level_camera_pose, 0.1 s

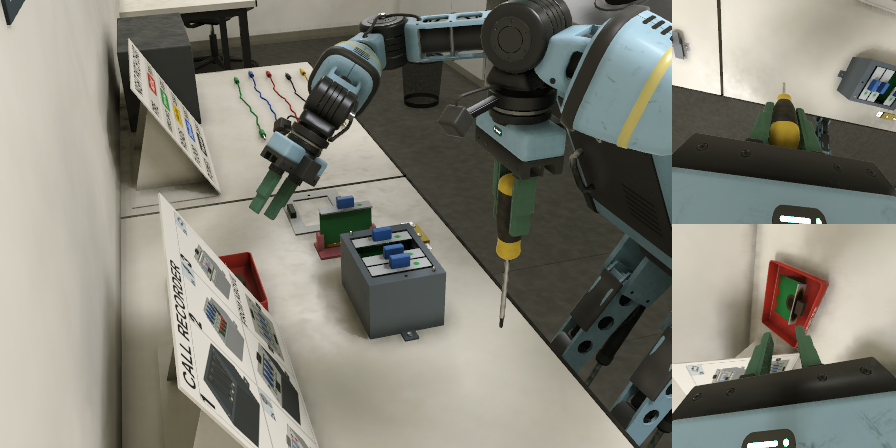R -140 557 1087, -56 76 -34, 49 63 60, 32. L 183 390 721, 1 100 0, -26 0 97, 29. Base. Camera 702, -2 48 88, 100 4 0
R465639522444576466549563560032 L546598430501600500474500597029 B500500500

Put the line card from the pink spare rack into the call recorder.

R468638524451580466544556570024 L546597430500600500474500597000
